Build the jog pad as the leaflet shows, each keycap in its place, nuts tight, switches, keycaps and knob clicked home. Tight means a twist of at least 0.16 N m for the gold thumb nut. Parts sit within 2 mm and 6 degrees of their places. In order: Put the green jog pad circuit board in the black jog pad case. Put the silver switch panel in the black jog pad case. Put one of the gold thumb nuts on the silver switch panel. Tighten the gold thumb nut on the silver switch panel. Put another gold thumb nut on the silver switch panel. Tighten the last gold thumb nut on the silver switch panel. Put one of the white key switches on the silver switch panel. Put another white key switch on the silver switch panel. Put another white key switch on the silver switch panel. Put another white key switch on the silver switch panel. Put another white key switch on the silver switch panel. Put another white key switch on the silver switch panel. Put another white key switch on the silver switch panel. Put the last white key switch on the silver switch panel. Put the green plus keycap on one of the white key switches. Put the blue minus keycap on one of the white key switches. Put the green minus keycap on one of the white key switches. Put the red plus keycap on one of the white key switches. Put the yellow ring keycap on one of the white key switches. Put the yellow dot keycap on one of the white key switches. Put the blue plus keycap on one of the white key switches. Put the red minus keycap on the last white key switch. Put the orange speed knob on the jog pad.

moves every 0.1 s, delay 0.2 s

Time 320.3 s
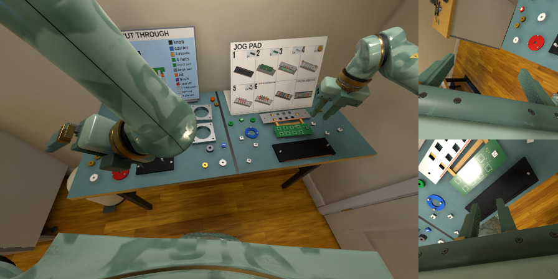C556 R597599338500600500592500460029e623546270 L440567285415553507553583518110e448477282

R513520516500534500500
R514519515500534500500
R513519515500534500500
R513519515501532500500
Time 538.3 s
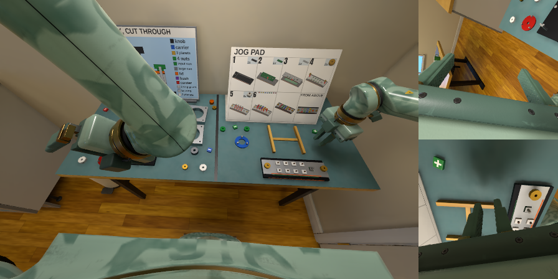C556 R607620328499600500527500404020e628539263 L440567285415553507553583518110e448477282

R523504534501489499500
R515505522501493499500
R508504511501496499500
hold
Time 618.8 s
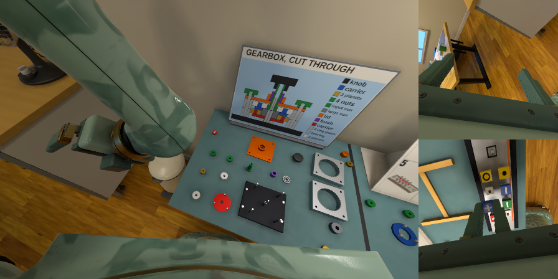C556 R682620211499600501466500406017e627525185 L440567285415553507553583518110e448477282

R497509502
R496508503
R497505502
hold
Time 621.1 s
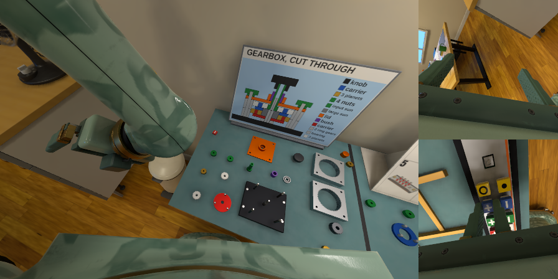C556 R683628210500600500464500407017e630530188 L440567285415553507553583518110e449477282

R500500500
R500498500
hold
hold
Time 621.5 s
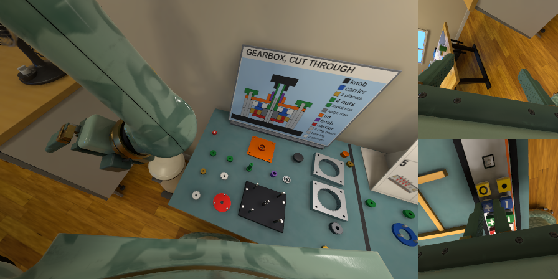C556 R683628210500600500464500407017e629530188 L440567285415553507553583518110e448477282

R500497500501500500510
R500497500501500500503
hold
hold
hold
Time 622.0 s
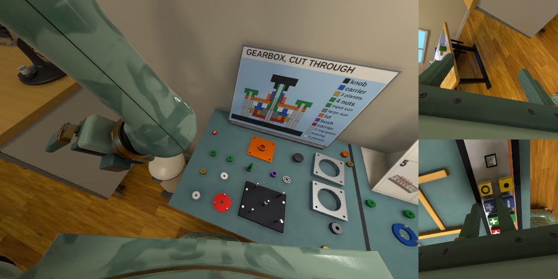C556 R683628211500600501465500406027e629530188 L440567285415553507553583518110e448477282

hold
R499500500
hold
hold
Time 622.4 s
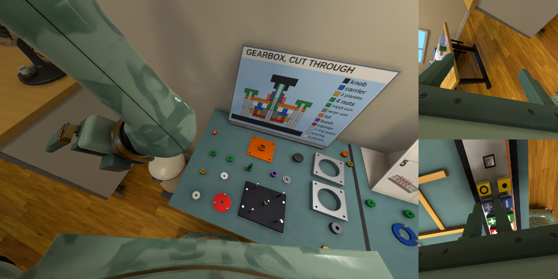C556 R683628210500600501464500407020e629530188 L440567285415553507553583518110e448477282

hold
R500488500
R497477502e494487492
R483478512500501500500e492482490
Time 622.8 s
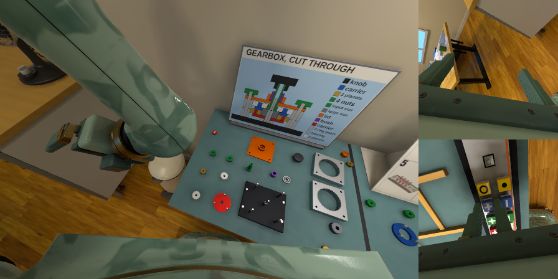C556 R683627210500600501464500407020e629530188 L440567285415553507553583518110e448477282

R468487524500502500500e492481492
R458493532e494482496
R454497535500502501500e496486499
R453499535500502501500e499489503
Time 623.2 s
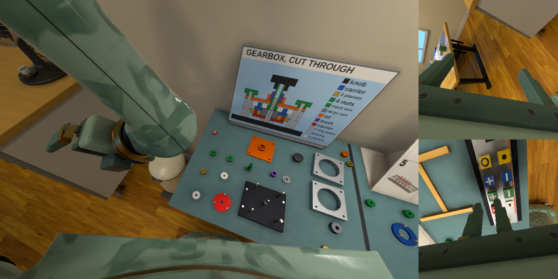C556 R674620217500600500463500407020e626523184 L440567285415553507553583518110e448477282

R454499535500502501500e501492505
R454499535500502501500e504497508
R453500535500502501500
R453500535500502501500
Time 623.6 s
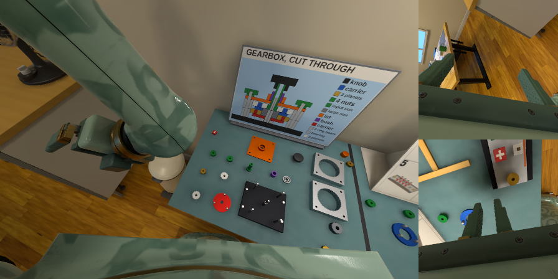C556 R655619232500600500460500408020e625517185 L440567285415553507553583518110e448477282

R453500535500502501500
R454500535500502501500
R454499535500503500500e513515521
R455499534
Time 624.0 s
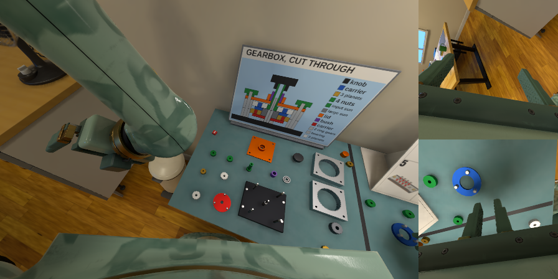C556 R635620247500600500457500409020e628518191 L440567285415553507553583518110e448477282

R454499535500502501500
R454500534500502501500
R454500534500502500500
R454499534500502500500
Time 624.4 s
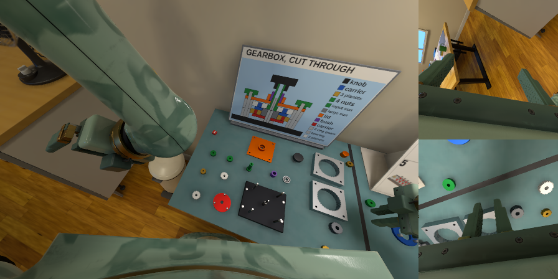C556 R616619262500600500454500411020e634525202 L440567285415553507553583518110e448477282

R454499535500502501500
R455500535500502501500
R455500535500502500500
R454499535500502500500
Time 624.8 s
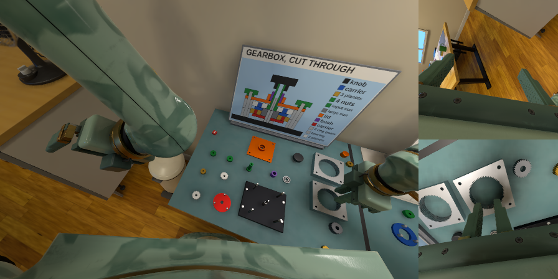C556 R597619277500600500451500413020e638536222 L440567285415553507553583518110e448477282

R455499534500502500500e485523557
R455499534500502500500e480519557
R455499535e475517555
R455499535500502501500e471516551
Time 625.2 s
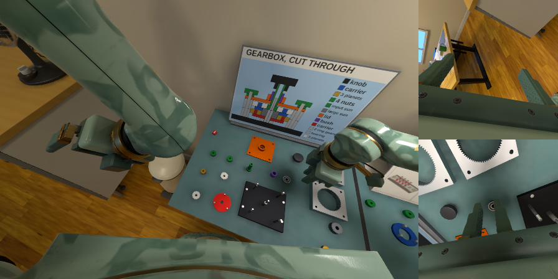C556 R577620292500600500449500414020e635548246 L440567285415553507553583518110e448477282

R455499535e467513548
R455499534501502500500
R455499535501502500500
R455500535501502500500
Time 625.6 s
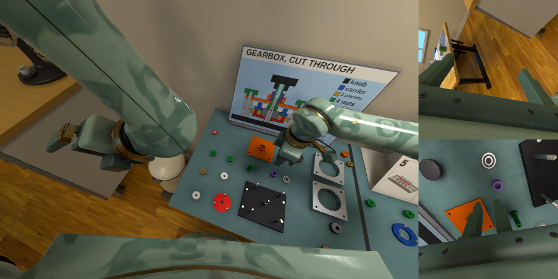C556 R558619307500600499446499416020e622554269 L440567285415553507553583518110e448477282

R455499535501502501500
R455499535500502501500
R455499535500502500500
R455499535501502500500
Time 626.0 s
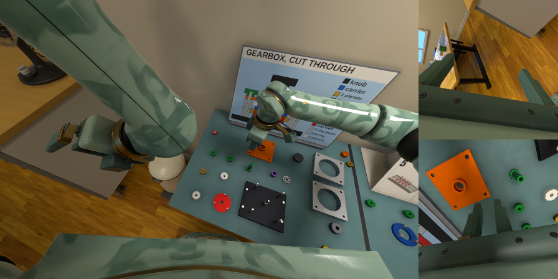C556 R539619322500600499443499418020e604558286 L440567285415553507553583518110e448477282

R455500535501502501500
R455501536501502501500
R457502535501502500500
R466504528502502500500
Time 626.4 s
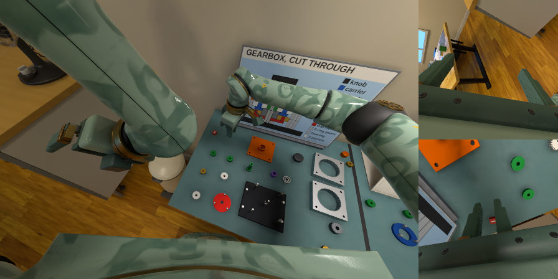C556 R520619337500600499441499419020e583558296 L440567285415553507553583518110e448477282

R477505519
R490504510
R498502504501500501500
hold
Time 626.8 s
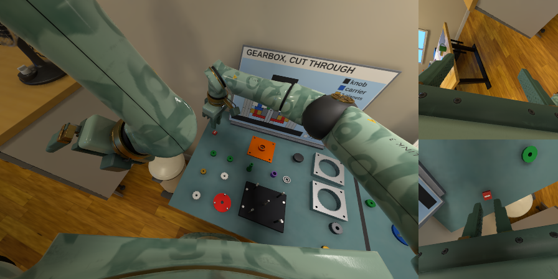C556 R507621347500600499439500421020e562557300 L440567285415553507553583518110e448477282

R501500500
R501501500500500500511
R501510500500498500500
R501520501501496500500
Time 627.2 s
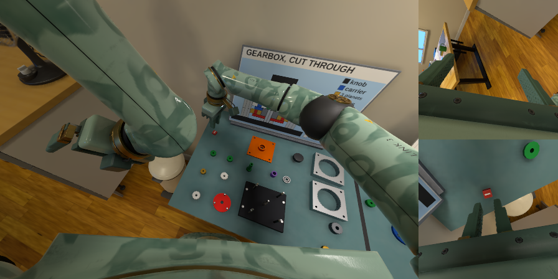C556 R506621348500600500439500421023e560557300 L440567285415553507553583518110e448477282

R501524501501496500500
R501524500
R500520500500499500500
R500516500
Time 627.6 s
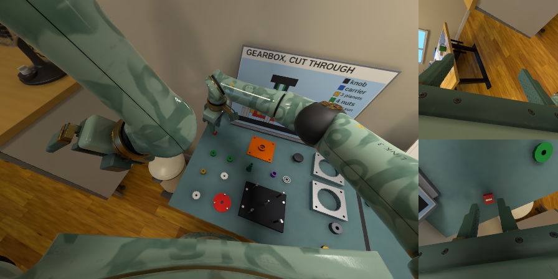C556 R507629348500600500443500418031e559561299 L440567285415553507553583518110e448477282

R500508500
R500503499501500500500
hold
hold
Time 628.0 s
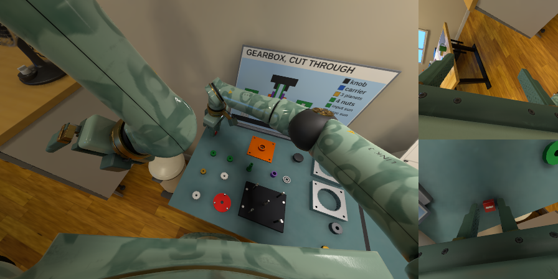C556 R507635348500600500443500418031e557564298 L440567285415553507553583518110e448477282

R500499500500500500469
hold
hold
hold
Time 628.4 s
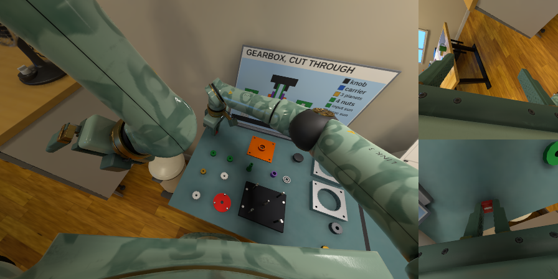C556 R507635348500600500443500418017e557564298 L440567285415553507553583518110e448477282

R500498499
R500489499
R502478499
R514470496500503500500
R528468492499507500500
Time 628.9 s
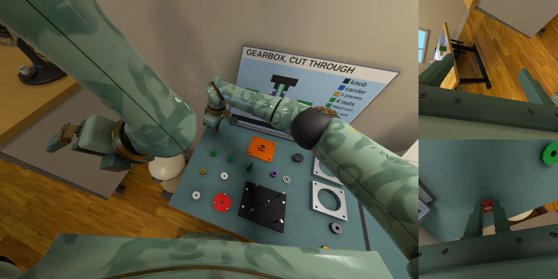C556 R507632348500600501443501418017e558563298 L440567285415553507553583518110e448477282

R543476488499509500500
R552485486499509500500
R555492485499509500500
R555496485499509500500
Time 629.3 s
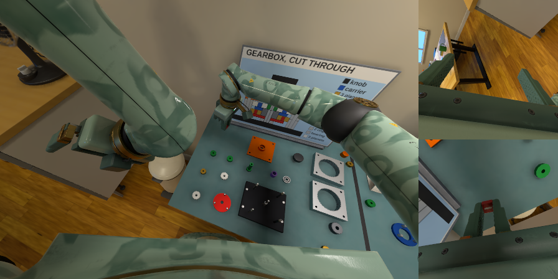C556 R520621345500600501436501423017e573558299 L440567285415553507553583518110e448477282

R556499485499510499500
R556500485499510499500
R557500485499510500500
R557500485499509500500
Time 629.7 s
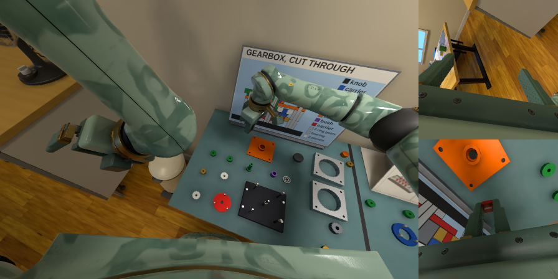C556 R543620339500600501426501433017e595558291 L440567285415553507553583518110e448477282

R556501485499509500500
R556500485500509500500
R555500486500509500500
R556500485500510499500
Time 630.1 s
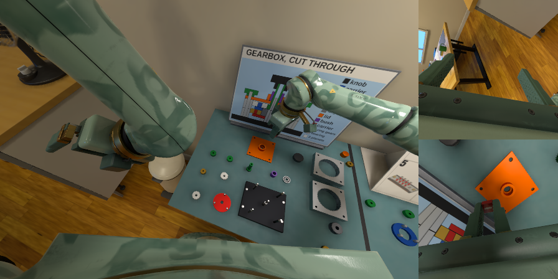C556 R567620333500600500417500444017e612557279 L440567285415553507553583518110e448477282

R555500485500510500500
R555500485500509500500
R554500483500509500500
R553500479500509499500
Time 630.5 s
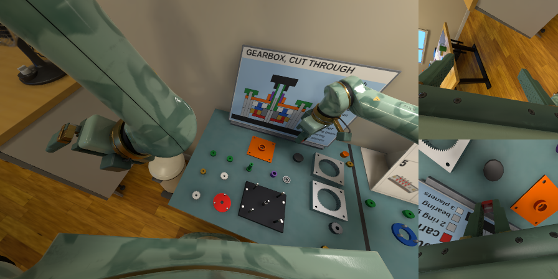C556 R591620326499600501410500456017e625554265 L440567285415553507553583518110e448477282

R550499474500509499500
R547499469499509500500
R543500464499510500500
R540500459500510500500
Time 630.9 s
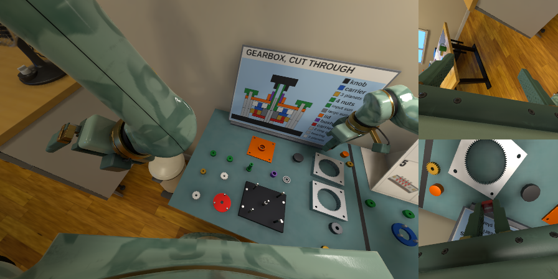C556 R612620316500600501405500468017e633550250 L440567285415553507553583518110e448477282

R534500455500509500500
R530499452500509500500
R525500449499509500500
R522500447499509500500e500474458
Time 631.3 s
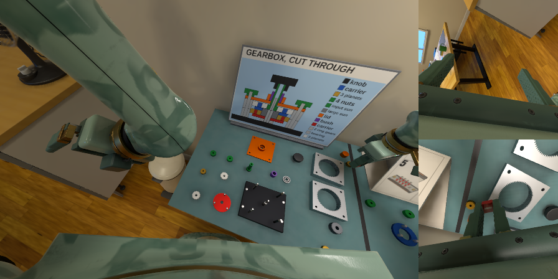C556 R628620299500600500402500481017e638542233 L440567285415553507553583518110e448477282

R520500446500510500500e496474459
R520500447500510501500
R520500446499509501500
R520500447500509500500
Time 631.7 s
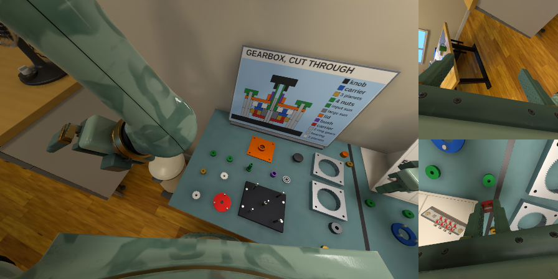C556 R638620277501600500400501495017e638530215 L440567285415553507553583518110e448477282

R520500447500509500500
R520500447500509500500
R520500447500509500500e485487470
R520500447500510500500e484491471
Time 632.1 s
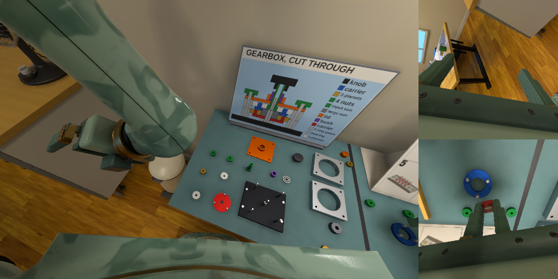C556 R646620254500600500400500508017e633520201 L440567285415553507553583518110e448477282

R520500447500510500500e485493475
R521500447499509500500e485494476
R521500446499509500500
R520501447500509500500
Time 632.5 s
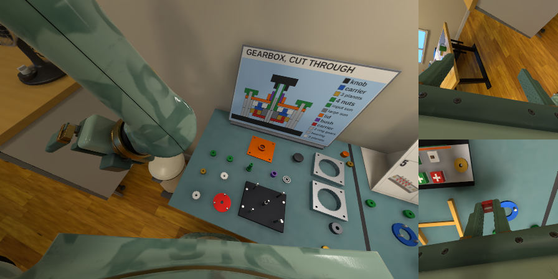C556 R655620231500600501402500522017e627515189 L440567285415553507553583518110e448477282

R518503452500508500500
R515504460500507500500
R510506478
R505507494
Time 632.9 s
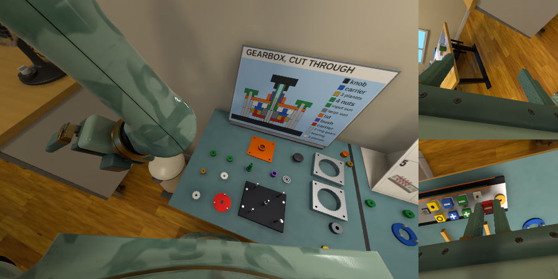C556 R663621210499600500406499534017e621515180 L440567285415553507553583518110e448477282

R503508504499500499500
R502508505
R501505503
hold
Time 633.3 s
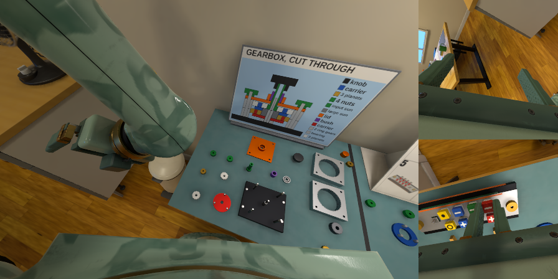C556 R665624207500600500407500536017e622517180 L440567285415553507553583518110e448477282

R500500500
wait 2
R501503501e500506498
R501505502501500501500e501507499
R502506503e503506502
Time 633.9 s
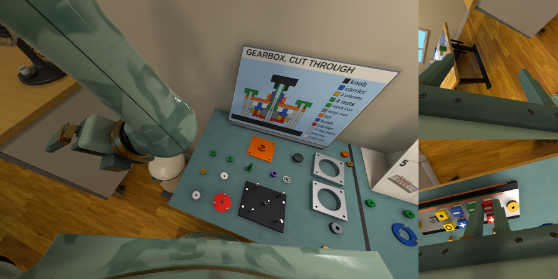C556 R665625208500600500407500536017e622518181 L440567285415553507553583518110e448477282

R502506502e503504503
R500505501e502504502
R499503500
hold
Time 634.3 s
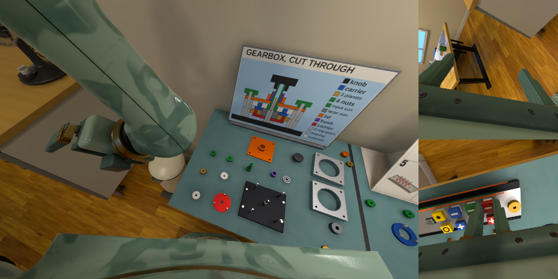C556 R666628209499600501407499536017e623521181 L440567285415553507553583518110e448477282

hold
R500503500
R500505500
R500507500
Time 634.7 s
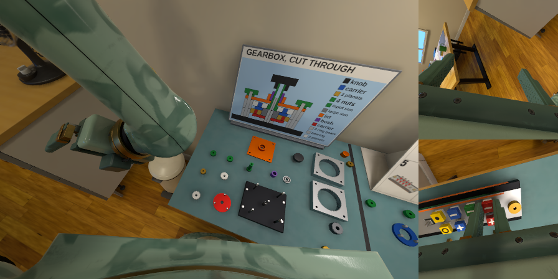C556 R666628209500600501407499536017e624521181 L440567285415553507553583518110e448477282

R500508500
hold
hold
R500505500
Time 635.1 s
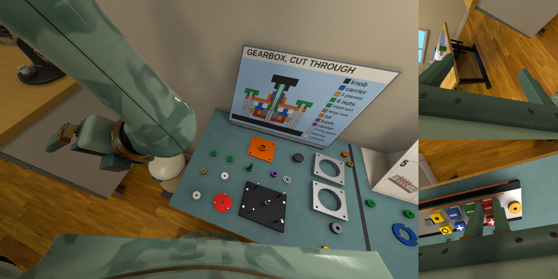C556 R667628209500600501407500536017e625522182 L440567285416553507553583518110e449477282

R500503500
R500500500
R500499500
R500498500
hold
